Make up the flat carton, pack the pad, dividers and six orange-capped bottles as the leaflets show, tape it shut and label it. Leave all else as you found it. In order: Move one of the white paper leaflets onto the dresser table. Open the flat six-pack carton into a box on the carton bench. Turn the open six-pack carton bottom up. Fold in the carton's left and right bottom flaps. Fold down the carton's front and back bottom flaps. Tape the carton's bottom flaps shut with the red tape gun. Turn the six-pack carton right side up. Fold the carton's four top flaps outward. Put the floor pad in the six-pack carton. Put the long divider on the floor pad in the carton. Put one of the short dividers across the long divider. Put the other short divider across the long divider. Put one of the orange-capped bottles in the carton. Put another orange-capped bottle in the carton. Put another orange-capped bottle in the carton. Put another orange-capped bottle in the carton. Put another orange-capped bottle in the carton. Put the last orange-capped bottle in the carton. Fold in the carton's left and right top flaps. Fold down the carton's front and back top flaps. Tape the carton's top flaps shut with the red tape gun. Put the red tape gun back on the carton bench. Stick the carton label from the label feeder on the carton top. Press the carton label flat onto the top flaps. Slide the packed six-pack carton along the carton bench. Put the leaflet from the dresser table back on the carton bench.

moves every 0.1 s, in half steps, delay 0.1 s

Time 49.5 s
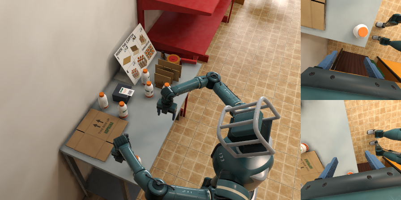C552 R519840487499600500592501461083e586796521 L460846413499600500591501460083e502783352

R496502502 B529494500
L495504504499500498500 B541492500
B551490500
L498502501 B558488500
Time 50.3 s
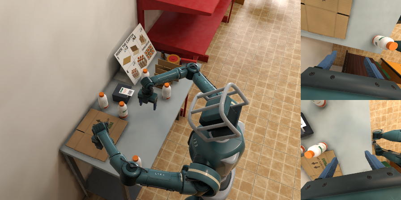C552 R488840508499600500592501461083e555796541 L429846434499600499591500459083e471783372

B552490501
B543491500
L504498498 B533493500
B522496500
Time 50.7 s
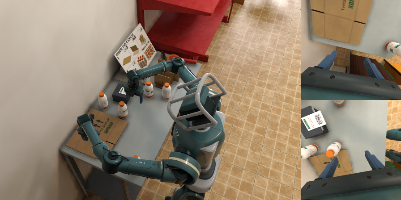C552 R466840522499600500592501461083e533796556 L408846447500600499591500460083e449783387

hold
hold
hold
hold
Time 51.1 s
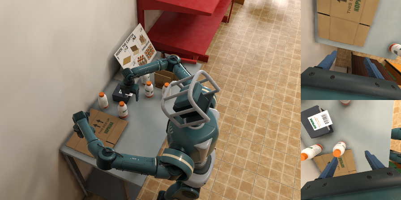C552 R464840524499600500592501461083e531796557 L405846449499600499591500460083e447783388

hold
hold
hold
L498530501500500500495
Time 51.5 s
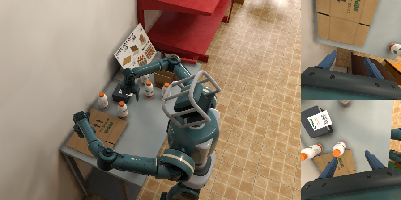C552 R463840524499600500592501461083e531796557 L405846449499600499591500460083e447783388

L492562501500500500491
L489578500
L489574500500500500495
L492574501
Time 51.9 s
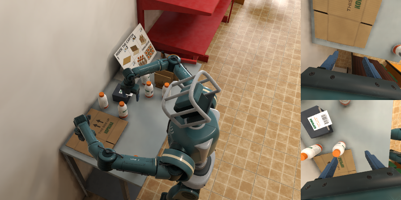C552 R463840524499600500592501461083e531796557 L403858449500600499592500460070e446791390

L491574504501500502496
L492574506
L492574506500500500496
L490572502
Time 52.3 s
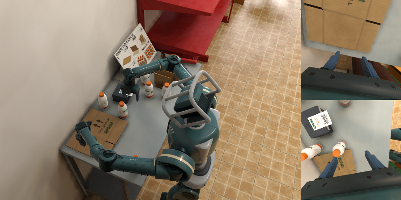C552 R463840524499600500592501461083e531796557 L401874450499600499591500460062e446800394

L492570501
L496566502
L501558502
L501536502
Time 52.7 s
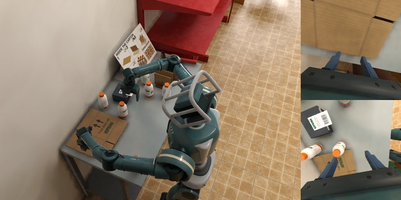C552 R463840524499600500592501461083e531796557 L400888450500600499591500460061e448809399

hold
hold
hold
L499500498
hold
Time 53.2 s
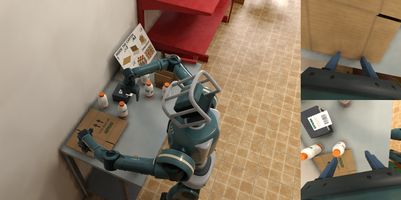C552 R463840524499600500592501461083e531796557 L400891451499600499591500460061e448810400

L500504500
L500506500
L500506500
L500506500
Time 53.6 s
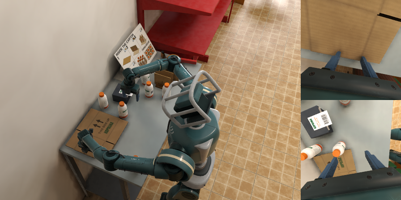C552 R463840524499600500592501461083e531796557 L400892450499600499592500460061e448811400

L502506499
L502506499
L499506498
L499508498
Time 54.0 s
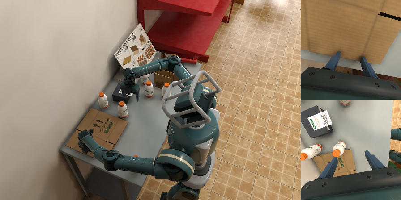C552 R463840524499600500592501461083e531796557 L400893450499600499592500460061e449812400

L502508499
L502508499
L500500500
hold
